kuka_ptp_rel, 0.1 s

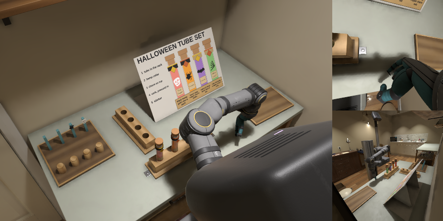R joints 9 76 -76 86 -104 -81 137, 330 -337 44, -38 49 -78, 55 -56 -62, 26, tips 13 16 90, 13 72 100, 5 37 58. Torso joints 597. Base. Camera -67 304 960, 55 -39 -74, -58 -82 0

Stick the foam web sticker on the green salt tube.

PTP_REL {A1 0.92, A2 0.61, A3 0.07, A4 -1.76, A5 -0.81, A6 -1.49, A7 2.70}
GRIP(26.0)
